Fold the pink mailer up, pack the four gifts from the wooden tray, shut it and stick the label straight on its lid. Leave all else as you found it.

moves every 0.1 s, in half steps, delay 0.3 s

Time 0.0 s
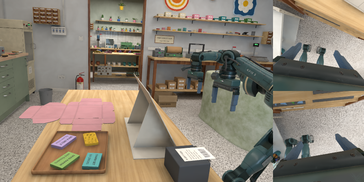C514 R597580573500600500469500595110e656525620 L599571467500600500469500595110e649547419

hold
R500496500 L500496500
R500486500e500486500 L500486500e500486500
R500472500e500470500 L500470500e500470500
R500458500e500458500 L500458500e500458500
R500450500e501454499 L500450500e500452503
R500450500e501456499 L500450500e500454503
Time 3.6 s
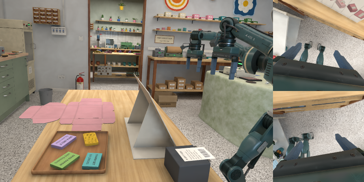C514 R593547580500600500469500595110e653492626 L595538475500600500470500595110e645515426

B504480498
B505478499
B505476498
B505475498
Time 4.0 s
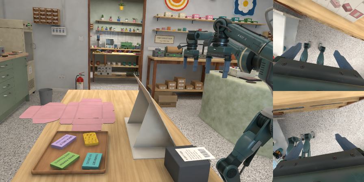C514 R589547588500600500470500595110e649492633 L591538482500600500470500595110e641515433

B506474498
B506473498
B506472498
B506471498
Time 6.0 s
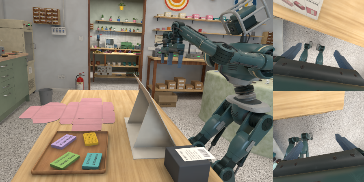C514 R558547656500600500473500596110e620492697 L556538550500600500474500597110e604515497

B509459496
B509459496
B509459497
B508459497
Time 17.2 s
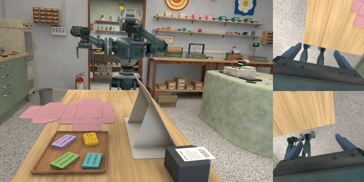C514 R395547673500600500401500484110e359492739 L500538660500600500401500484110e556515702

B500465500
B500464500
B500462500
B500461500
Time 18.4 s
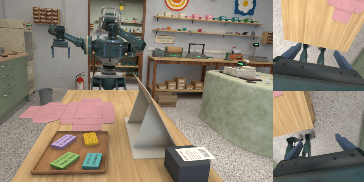C514 R347547665500600500401500484110e312492731 L452538652500600500401500484110e509515694

B500460500
B500460500
B500460500
B500460500
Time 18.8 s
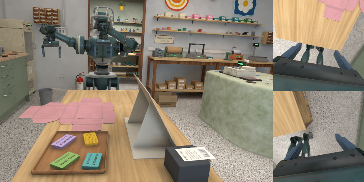C514 R329547663500600500401500484110e294492728 L434538649500600500401500484110e491515691

B500461500
B500462500
B500463500
B500464500
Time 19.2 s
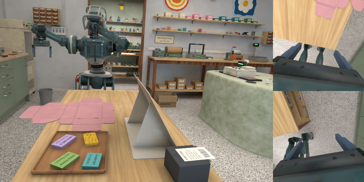C514 R312547660500600500401500484110e277492726 L417538646500600500401500484110e474515688

B500465500
B500466500
B500467500
B500468500
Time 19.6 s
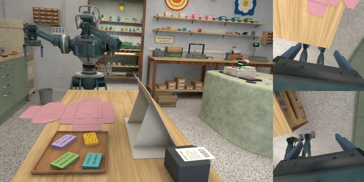C514 R296547657500600500401500484110e261492723 L401538644500600500401500484110e458515686

B500469500
B500471500
B500473500
B500474500
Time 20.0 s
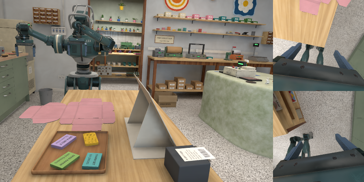C514 R282547655500600500401500484110e247492721 L387538641500600500401500484110e444515683

B500476500
B500478500
B500480500
B500481500
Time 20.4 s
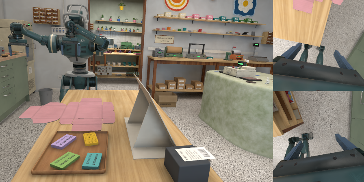C514 R271547653500600500401500484110e235492719 L376538640500600500401500484110e432515681

B500483500
B500485500
B500487500
B500489500
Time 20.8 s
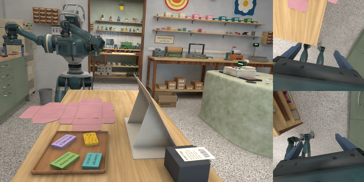C514 R262547652500600500401500484110e226492717 L367538638500600500401500484110e423515680

B500491500
B500493500
B500495500
hold
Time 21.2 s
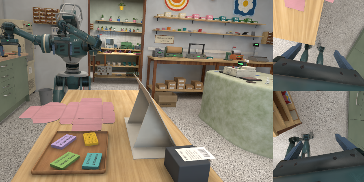C514 R257547651500600500401500484110e220492716 L362538637500600500401500484110e417515679

hold
B500498503
B500495508
B500492512
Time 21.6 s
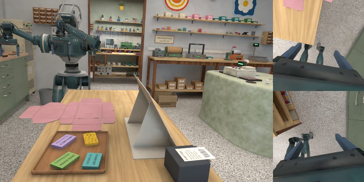C514 R255547651500600500401500484110e218492716 L360538637500600500401500484110e415515679

B500490516
B500488520
B500486524
B501483528
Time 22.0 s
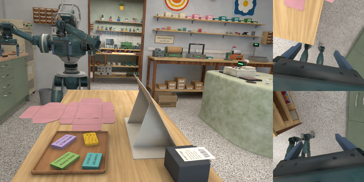C514 R256547648500600500402500481110e217492713 L361538637500600500402500482110e415515680

B501480532
B501478536
B501477539
B501475543
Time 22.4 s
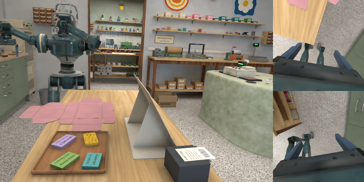C514 R258547641499600500404500474110e215492704 L364538638500600500403500474110e414515684

B501472546
B501470549
B501469551
B502468554
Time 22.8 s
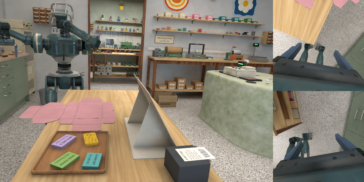C514 R263547629499600500408500462110e212492687 L368538639500600500407500463110e413515691

B502466557
B502464559
B502463561
B502463563
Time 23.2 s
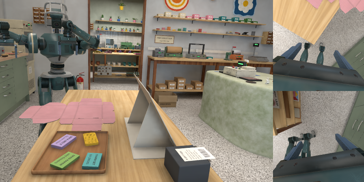C514 R271547615499600500415500448110e211492665 L373538642500600500414500448110e409515700

B502462564
B502461565
B502460566
B503460567
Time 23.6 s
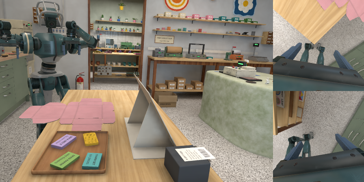C514 R283547600499600500426500433110e215492639 L378538646500600500425500433110e403515709

B503460567
B503460567
B502460567
B502460566
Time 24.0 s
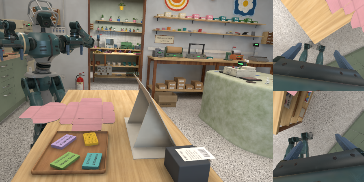C514 R298547588499600500441500419110e225492612 L383538651500600500440500420110e395515718

B502460565
B502461565
B502462564
B502463562
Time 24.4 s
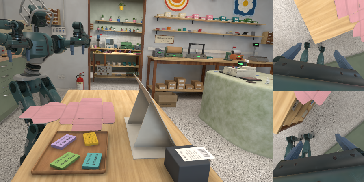C514 R316547578499600500458500409110e239492587 L387538657500600500457500409110e385515725

B502464560
B502465558
B502467555
B502468553
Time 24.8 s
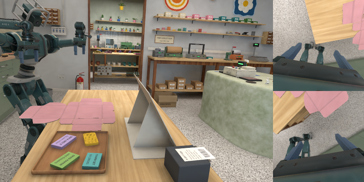C514 R335547572499600500476500403110e258492566 L389538663500600500476500403110e374515730

B502469551
B501471548
B501473545
B501476541
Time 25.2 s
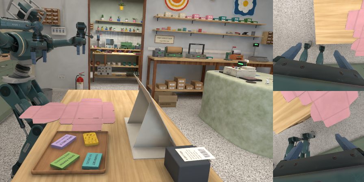C514 R352547571499600500493500400110e277492551 L390538669500600500492500400110e364515732

B501477538
B500479534
B500482530
B500484527
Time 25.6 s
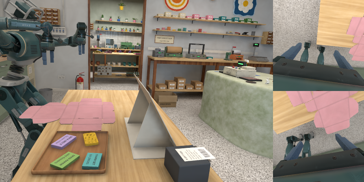C514 R365547571499600500506500400110e295492542 L390538674500600500505500400110e356515733

B501486523
B501489519
B500492514
B500494510
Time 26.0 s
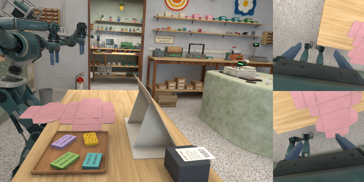C514 R374547573500600500515500401110e307492537 L390538677500600500514500401110e350515733

B500496506
hold
B499497500
B498493500
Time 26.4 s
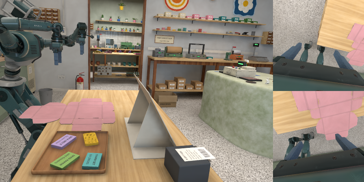C514 R378547573500600500519500402110e313492535 L390538678500600500518500402110e347515733

B498488500
B497483500
B496479500
B495476500
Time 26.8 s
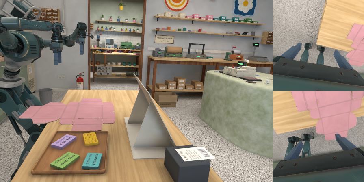C514 R378547572500600499519500402110e314492533 L389538677500600500518500402110e347515731

B495473500
B495469500
B494467500
B493465500
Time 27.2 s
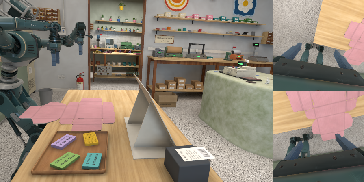C514 R378547562500600500519500402110e314492525 L389538667500600500518500402110e347515723

B493464500
B493462500
B493462500
B493462500
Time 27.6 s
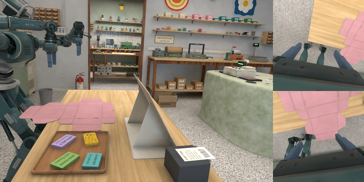C514 R378547547500600500519500402110e314492510 L389538652500600500518500402110e347515708

B493463500
B493464500
B494466500
B494469500
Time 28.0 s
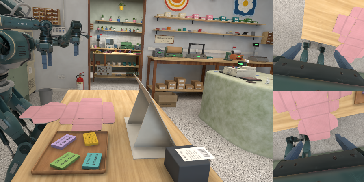C514 R378547530500600500519500402110e314492494 L389538635500600500518500402110e347515692

B495472500
B495475500
B496478500
B497482500
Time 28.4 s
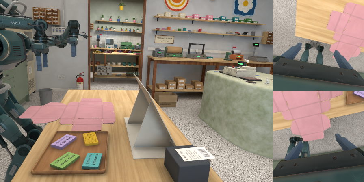C514 R378547516500600500519500402110e314492478 L390538621500600500518500402110e347515676

B498486500
B498491500
B499496500
hold
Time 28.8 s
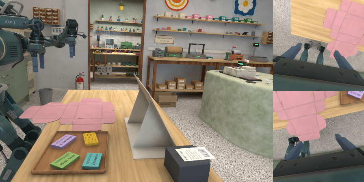C514 R378547506500600500519500402110e314492469 L390538612500600500518500402110e347515667

hold
hold
hold
hold
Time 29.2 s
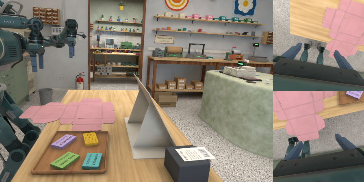C514 R378547505500600500519500402110e314492466 L389538610500600500518500402110e347515664

R503500497501502499500
R508502491503504497500
R514506483506508494500
R521510476508510491500
R528514468511514489500
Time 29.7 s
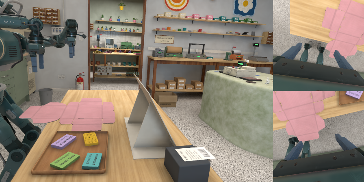C514 R379547505500600500518500402110e314492466 L390538610500600500518500402110e347515664

R535520461513518487500
R539526457514520486500e488556480
R545536457515520484500e490564482
R549546461517522483500e496578485
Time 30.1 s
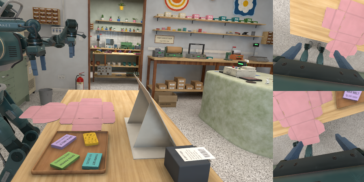C514 R384550499508599507509506401110e312499463 L390538610500600500518500402110e347515664

R555556467518522484500e504588490
R560564478518520484500e516594498
R565574490518518487500e526596508
R571580510517514488500e537596519
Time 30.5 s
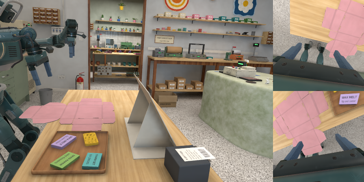C514 R394558490521596517495518402110e310513459 L389538610500600500518500402110e347515664

R578582534514510488500e549592530
R583580555511506489500e557586542
R586572578510502487500e566576553
R588562602507498487500e572566564
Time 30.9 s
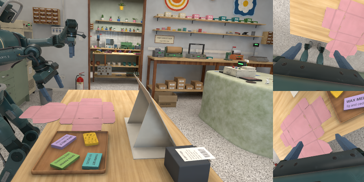C514 R408575489532591526486532406110e316534461 L389538610500600500518500402110e347515664

R587550620503492489500e579552574
R583534636500488486500e580538581
R577518647496486485500e576522585
R570504652493484482500e574510588
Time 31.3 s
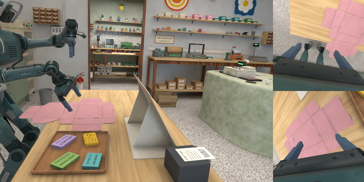C514 R427590508539586532489539409110e330551472 L389538610500600500518500402110e347515664

R560490650491482480500e568502588
R552478645490480479500e561490584
R543468637488482480500e552482581
R533464627488482480500e545478577
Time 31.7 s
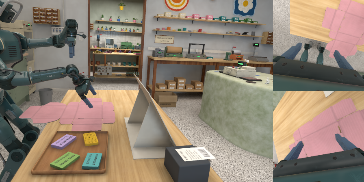C514 R444593539545583534504536407110e347557490 L390538610500600500518500402110e347515664

R524466613488482480500e535478567
R517468597490484482500e528478558
R511472580491488486500e521480548
R507476562493490487500e515484537
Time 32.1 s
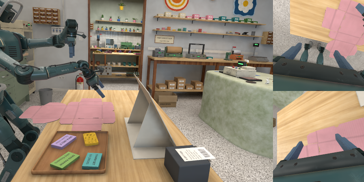C514 R453587568552579534521526406110e359553508 L390538610500600500518500402110e347515664

R503482542494494492500e509488525
R502490524497496494500
R502496510
hold
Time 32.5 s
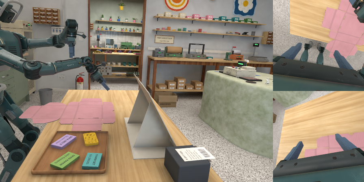C514 R455581584557575533532517407110e364549519 L390538610500600500518500402110e347515664

hold
R500512500500500500484 L507536482497508492484e497502511
R500526500500500500469 L511572463493516485468e495506523
R500534500 L512588459491520483500e496524521
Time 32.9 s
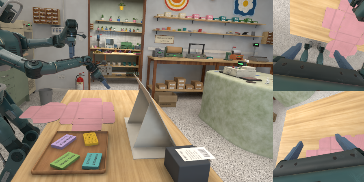C514 R455580586557575533533516407110e365548521 L390538610500600500518500402110e347515664

R500532500500500500468 L511586460490520482463e500542511
R500532500 L514586460491520480500e500552508
R501530499500500500470 L515584459491520480466e499550504
R501528499 L515584456491520480500
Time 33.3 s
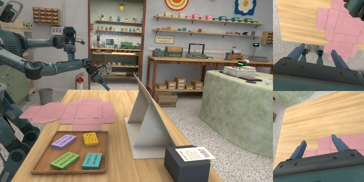C514 R455585586557575533533516407081e364550521 L392553603510599495506494400086e346517667

R500532500500500500473 L515588456490520482468
R500530500 L515586456490520482500
R500530500500500500475 L513586457491520480470
R501530501 L515586459491520480500
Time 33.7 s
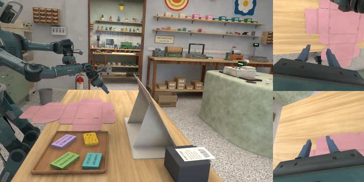C514 R456592586557575533533516407045e364553522 L394571594523596486490488401050e346528668

R501532501500500500477 L516586457491520480473
R500532500 L515586456491518480500e490548485
R499528499 L511580457491518483500
R499518499 L508550474494512489500
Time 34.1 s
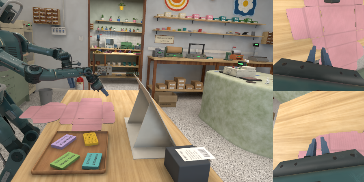C514 R456598586557575533533516407012e363555524 L397590584533591475473484405014e345540666

L503518491
hold
hold
hold
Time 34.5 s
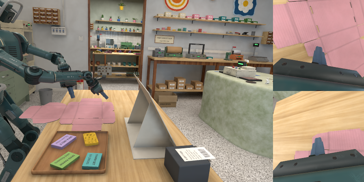C514 R456604586557575533533516407000e362557525 L399603577539586467462482409000e343549662

L501500501
R500514500 L503516503500498500500
R499540504500498500500 L504540504
R499550504 L503552503500498500500
R500536503 L503542503
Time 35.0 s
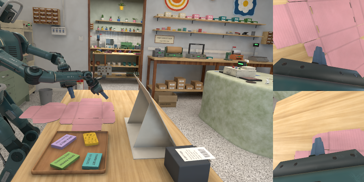C514 R456603586557575533533516407000e362557525 L399603577539586467462482409000e343549662

R500520500 L500528503
R501512499 L500522506
R505514489499500501500 L505524521503500503500
R515514470494500500500 L513524546507500504500
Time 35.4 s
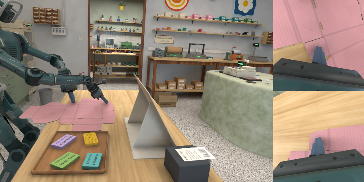C514 R456611587557575534534516407000e361560528 L400611577540586467463482409000e342554661

R523516450492502500500 L522524569510498501500e498488531
R522518437492502500500 L529524570511496500500e498490525
R516518432490502499500 L532522562e496496518
R509520431489500500500 L533522552507496498500e496500513
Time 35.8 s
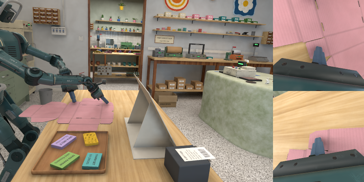C514 R457611584558574533535514407000e361560528 L401611582540585467462483409000e341554663

R502522429489500500500 L536520543507498496500
R495522428489502500500 L536518535504498496500
R492522442490502502500 L529518525504496499500
R494522466493502504500 L516518515
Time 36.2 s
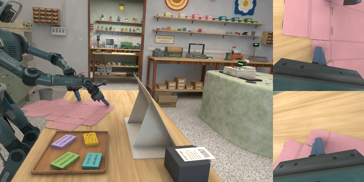C514 R459611572560574530536509407000e360559523 L407611591543585469462486409000e340552668

R498522482
hold
hold
L494490509
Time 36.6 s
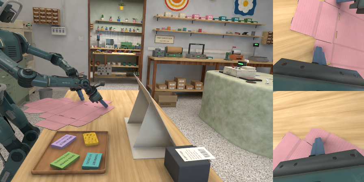C514 R458612565561574528536505407000e358560515 L411611594545584470462488408000e340551669

L478468509504498507500
L427466504507500518500
L378486505510500530500e493480535
L369500506512500531500e492486531
L390506505510502527500e493496518
